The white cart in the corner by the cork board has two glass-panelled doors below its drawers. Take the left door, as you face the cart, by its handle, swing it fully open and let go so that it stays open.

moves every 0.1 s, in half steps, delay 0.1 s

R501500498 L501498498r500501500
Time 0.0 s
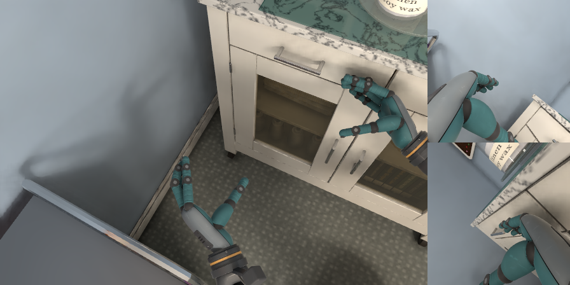C565 R553658342402500519519488598096t515488623i521606624m504606625r487607622l472604602e625719291 L486656308525505597592530474096t515512623i521394624m504394625r487393622l472396602e501726239

L504508511497500500500t500497501i500502501m500501500l500501500
L508524531496498499500t500492502i500504501m500502500r500503500l500502501
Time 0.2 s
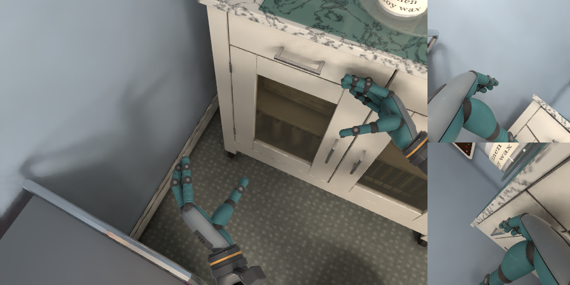C565 R553658342402500519519488598096t515488623i521606624m504606625r487607622l472604602e625719291 L486656308525505597592530474096t515512623i521394624m504394625r487394622l472396602e501726239

L516542550491496498500t500498500i500501500m500501500
L524556562490496497500t500490502i500506501m500505500r500504500l500502502
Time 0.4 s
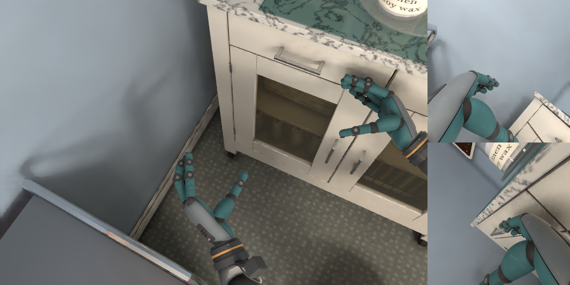C565 R553658342402500519519488598096t515488623i521606624m504606625r487607622l472604602e625719291 L487660313524508597592528475096t515507625i521398625m504395625r488395622l472397603e503727240

L536564562488496495500t500501500i500502500m500503500l500500501
L550570553487496497500t499500500m500501500r500501500l500499500e541522498
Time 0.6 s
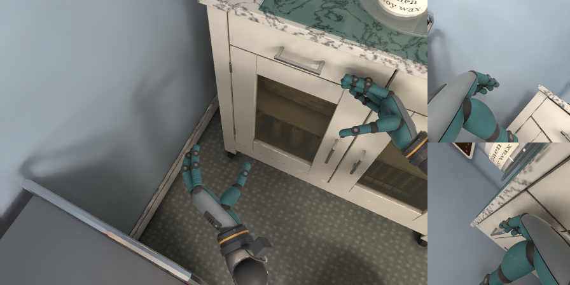C565 R553658342402500519519488598096t515488623i521606624m504606625r487607622l472604602e625719291 L490667320523512597593526475090t515504625i521400625m504397625r488398622l472398604e507729241

L560572540487496497500t500502499m500501500r500503500l500501501e530520483
L566574530487496497500t500495501i500503501m500502500r500505500l500505503e519518477
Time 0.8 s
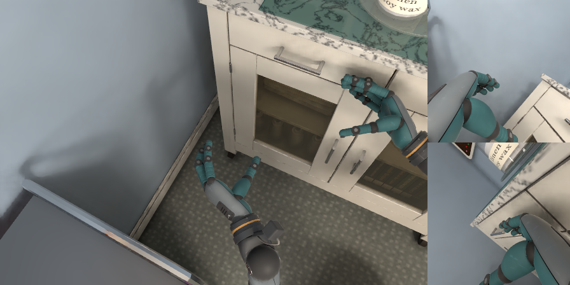C565 R553658342402500519519488598096t515488623i521606624m504606625r487607622l472604602e625719291 L496675325522516596594524475092t515506625i521400625m504398625r488398622l472397603e512732241

R501498498 L571574521487496497500t500499500i500504500m500503500r500502500l500502501e519518477
L573576512485496496500t500497500i500502500m500501500r500504500l500504502e514514478
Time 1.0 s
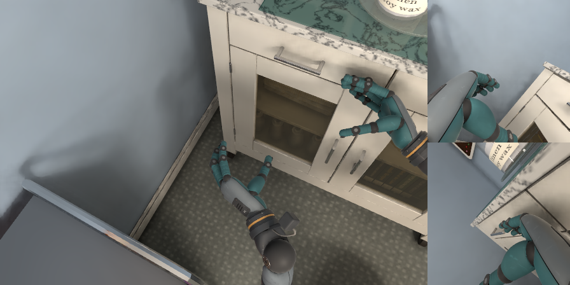C565 R553658342402500519519488598096t515488623i521606624m504606625r487607622l472604602e625719291 L503683328520521596595521475088t515503625i521401626m504399625r488402622l472401605e515734239

L576574504485496496500t500486501i500506501m500504500l500503501e515512479
L575574495485496496500t500500499i500502500m500503500e510510479
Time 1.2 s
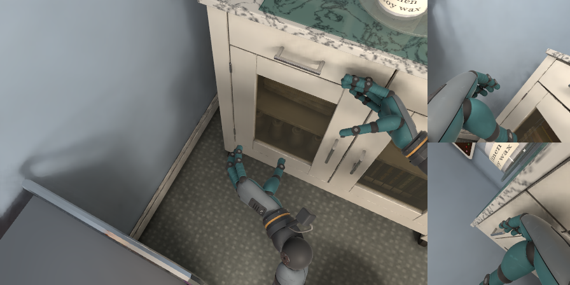C565 R553658342402500519519488598096t515488623i521606624m504606625r487607622l472604602e625719291 L512692330519526595595518476085t515502625i521403625m504400625r488403622l472403606e517736236

L573574494485496496500t500499499i500504500m500505500r500504500l500503501e512508486
L572574498483496496500t500502499m500505500r500504500e505502497
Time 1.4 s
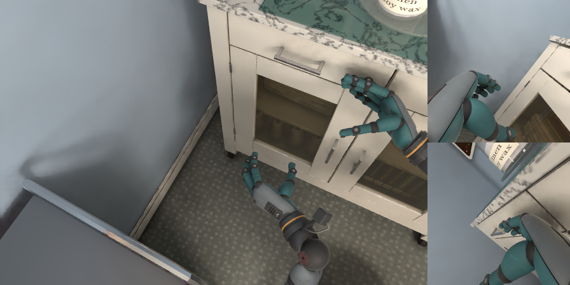C565 R553658342402500519519488598096t515488623i521606624m504606625r487607622l472604602e625719291 L520700329518530594596515477078t515498625i521407626m504403625r488405622l473407608e519737234

L572576508483496496500t500497500i500503500m500505500r500505500l500501500e497494513
L567578517484496497500t500496500i500503500m500505500r500504500e494490526
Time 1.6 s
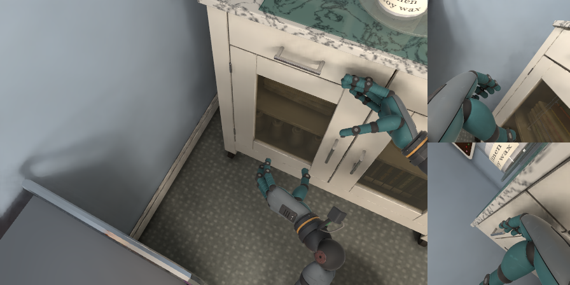C565 R553658342402500519519488598096t515488623i521606624m504606625r487607622l472604602e625719291 L528709329517536592597512478076t515498625i521408626m504406625r488408621l473410609e520738233

L564578523484496494500t500496500i500503500m500505500r500505500l499501500e497486537
L566578524484496494500t500496500i500503500m500505500r500504500l499500500e517490538
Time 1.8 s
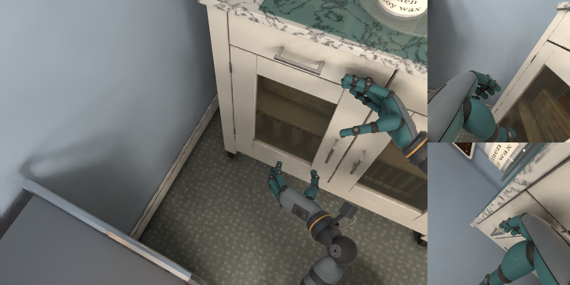C565 R553658342402500519519488598096t515488623i521606624m504606625r487607622l472604602e625719291 L535718331515541590597510479071t515496625i521410626m504409625r488411621l473413610e519737235

L567578523485496496500t500496500i500503500m500505500r500505500l499501499e544500529
L568576521485496496500t500496500i500503500m500505500l499499499e559504521
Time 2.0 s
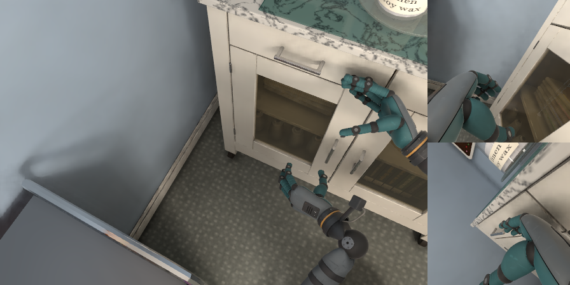C565 R553658342402500519519488598096t515488623i521606624m504606625r487607622l472604602e625719291 L542727334514546588598507481067t515494625i521412626m504413625r488413621l473415610e521735239

L563572519484496497500t500496500i500503500m500505500r500504500l499499499e560500519
L557564516485496496500t500496500i500503500m500504500r500503500l499495498e549494523
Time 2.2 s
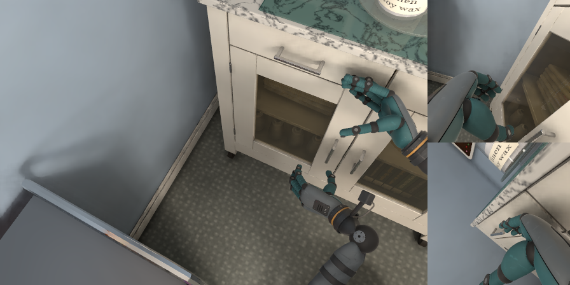C565 R553658342402500519519488598096t515488623i521606624m504606625r487607622l472604602e625719291 L550736336513550585598504482062t515491625i521414626m504416625r488416621l473417611e527736242

L549554513488498495500t500496500i500504500m500503500r500503500l499492498e531490526
L538542508490498497500e516486527
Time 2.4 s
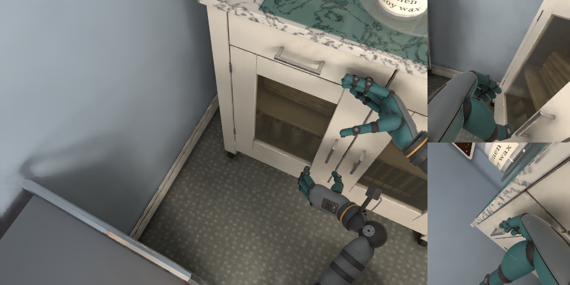C565 R553658342402500519519488598096t515488623i521606624m504606625r487607622l472604602e625719291 L556743338513554583599502484057t515489625i521416626m504418625r488418621l473416611e533735244

L522524505t500496500e506488521
L509508502t501490499i500504500m500503500
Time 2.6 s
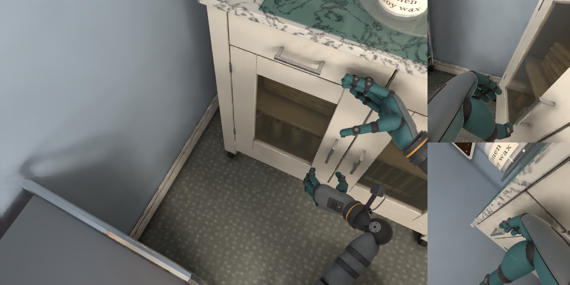C565 R553658342402500519519488598096t515488623i521606624m504606625r487607622l472604602e625719291 L559747339512557581599500485054t515487625i521418626m504419625r488419621l472410609e535734247

Lt500501500i500502500m500501500l500502500
Lt500503500l500507500
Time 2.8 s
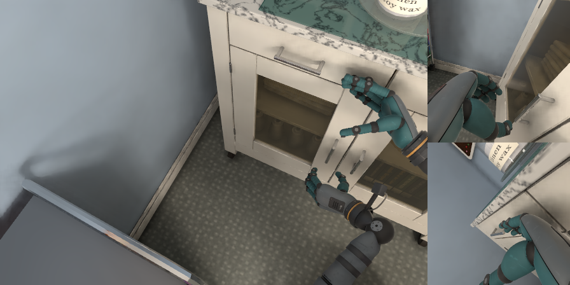C565 R553658342402500519519488598096t515488623i521606624m504606625r487607622l472604602e625719291 L560748339513557581599500485047t516482624i521420626m504421625r488419621l472410609e535733248

Lm500499500
Ll500504500
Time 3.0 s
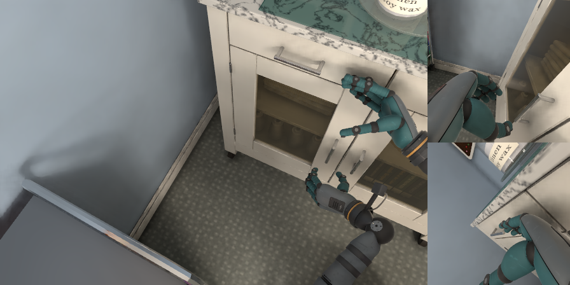C565 R553658342402500519519488598096t515488623i521606624m504606625r487607622l472604602e625719291 L560747339513557581599500484051t515486624i521420626m504420625r488419621l472415609e535733248

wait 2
L498498496
hold
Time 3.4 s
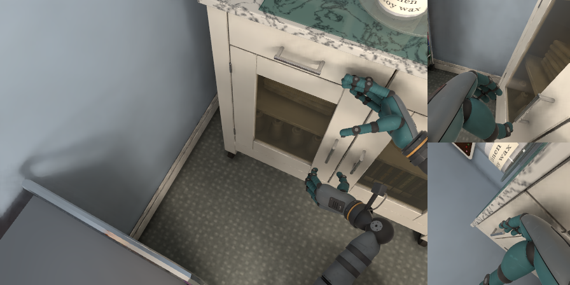C565 R553658342402500519519488598096t515488623i521606624m504606625r487607622l472604602e625719291 L560747339513557581599500484052t515487624i521420626m504420625r488419621l472417609e535733248

hold
L502500504i500501500m500501500
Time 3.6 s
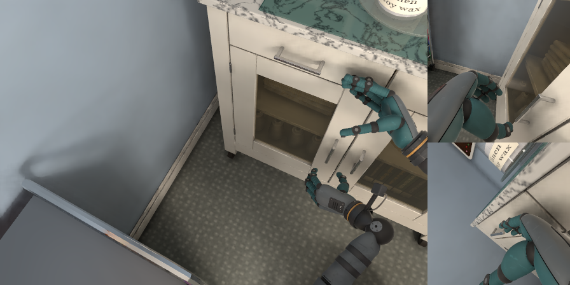C565 R553658342402500519519488598096t515488623i521606624m504606625r487607622l472604602e625719291 L560747339513557581599500484052t515487624i521420626m504420625r488419621l472417609e535734248

L508504522t500498500r500503500l500503500e506486524
L515506541t500493499i500504499m500502499r500506500l500506500e509472545
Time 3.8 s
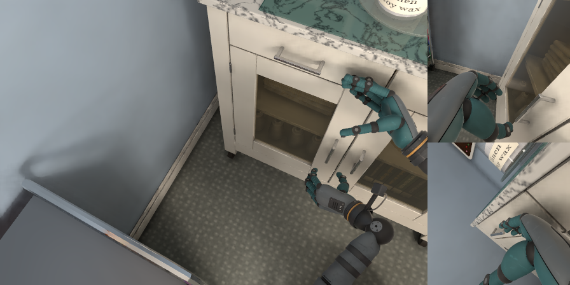C565 R553658342402500519519488598096t515488623i521606624m504606625r487607622l472604602e625719291 L560748339513557581599500484052t515487624i521420626m504420625r488419621l472417609e535733248

L517508551t500495500i500505500m500505500r500504500l500504500e513462553
L516508550t500496500i500505500r500504500l500504500e514460551
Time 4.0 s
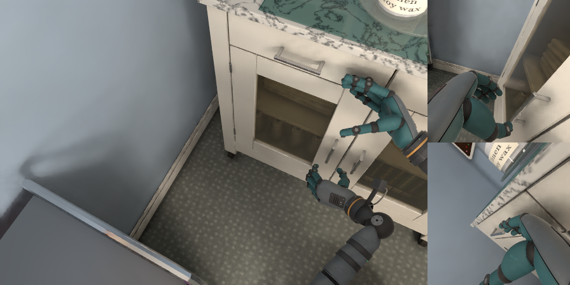C565 R553658342402500519519488598096t515488623i521606624m504606625r487607622l472604602e625719291 L561748344513557581599500485048t515484624i521422626m504421625r488422622l472420609e536731253

L512506539t500498500m500504500e513466540
L508504528t500497500m499500500e514476527
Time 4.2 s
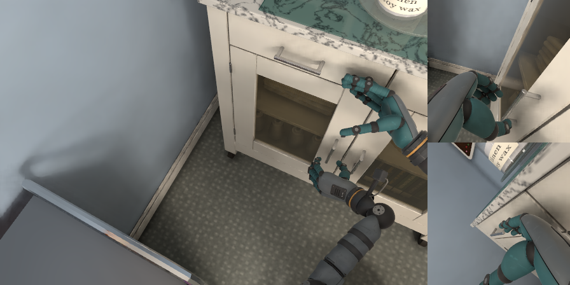C565 R553658342402500519519488598096t515488623i521606624m504606625r487607622l472604602e625719291 L563750350513557581599500485042t515481624i521425626m504425625r488424622l472423609e538726258

R500498497 Lt500490499i500505499m500502500e508486515
L502498501t500499500i500502500m500501500
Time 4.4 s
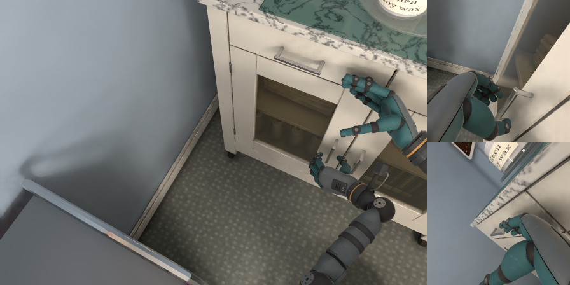C565 R553658342402500519519488598096t515488623i521606624m504606625r487607622l472604602e625719291 L564750353512557581599500485039t515480624i521426626m504426625r488426622l472424609e539723261

Lt500502500i500499500
Lt500501500i500501500m500502500r500503500l500503500
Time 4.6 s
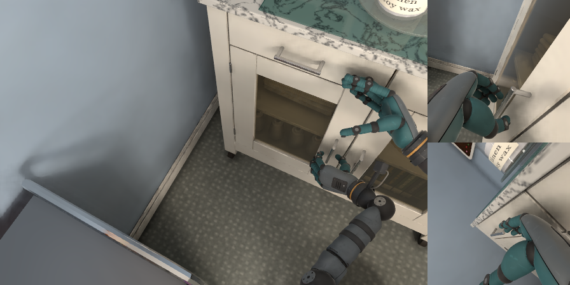C565 R553658342402500519519488598096t515488623i521606624m504606625r487607622l472604602e625719291 L565750354513557581599500484033t515476624i521429625m504427625r488426622l472424609e539723262

L498500499t500497500i500505500m500505500r500505500l500505500
Li500505500r500505500l500505500
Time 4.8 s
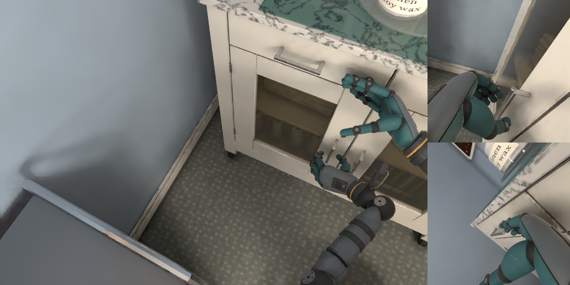C565 R553658342402500519519488598096t515488623i521606624m504606625r487607622l472604602e625719291 L565750354513557581599500484036t515478624i521428625m504427625r488427622l472425609e539723262

Li500504500m500505500r500505500l500505500
Lt500497500i500505500m500505500r500505500l500505500
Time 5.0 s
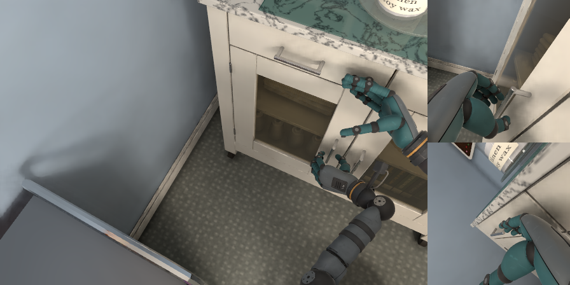C565 R553658342402500519519488598096t515488623i521606624m504606625r487607622l472604602e625719291 L564750354513557581599500484029t515475624i521432625m504431625r488430622l472429609e539723262

Lm500505500r500505500l500505500
Lt500497500i500505500m500505500r500505500l501506500
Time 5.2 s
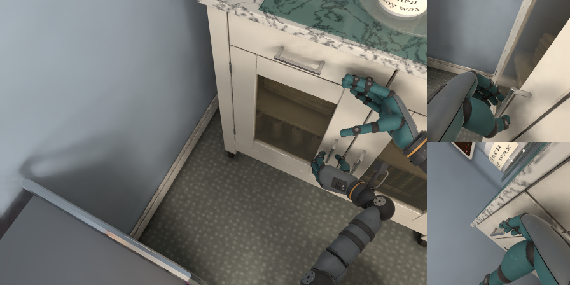C565 R553658342402500519519488598096t515488623i521606624m504606625r487607622l472604602e625719291 L564750354513557581599500484025t515474624i521434625m504434625r488433622l472432609e539723262

Lt500497500i500505500m500505500r500505500l501506500
Lt500497500i500505500m500505500r500505500l500506500
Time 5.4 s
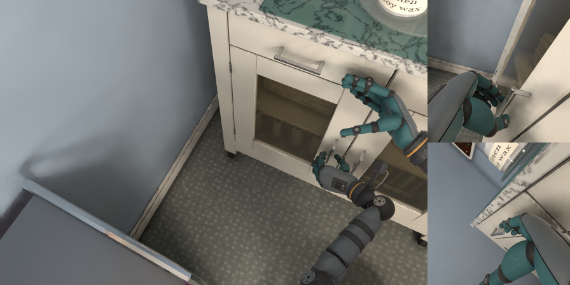C565 R553658342402500519519488598096t515488623i521606624m504606625r487607622l472604602e625719291 L564750354513557581599500484020t515472624i521437625m504437625r488436622l472435609e539723262

Lt500496500i500505500m500505500r500505500l500505500
Li500505500m500505500r500505500l500505500
